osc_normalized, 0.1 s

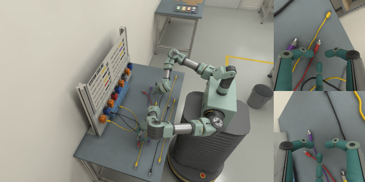R 483 -195 52, 36 -51 -78, -42 66 -63, 32, tips 0 -24 132, 21 12 132, -21 12 133. L 485 306 47, 26 61 -75, 21 72 66, 33, tips 0 25 132, 21 -12 132, -21 -12 133. Base. Camera 265 911 1299, 23 -62 -75, -95 -31 -3

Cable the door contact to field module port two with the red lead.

[0.009, -0.012, -0.013, -0.018, -0.017, -0.018, 0.55, 0.000, 0.000, 0.000, 0.000, 0.000, 0.000, 0.000, 0.000, 0.000, -0.003, 0.002, -0.016, 0.003, 0.012, 0.021, 0.54, 0.000, 0.000, 0.000, 0.000, 0.000, 0.000, 0.000, 0.000, 0.000, 0.000, 0.000, 0.000]
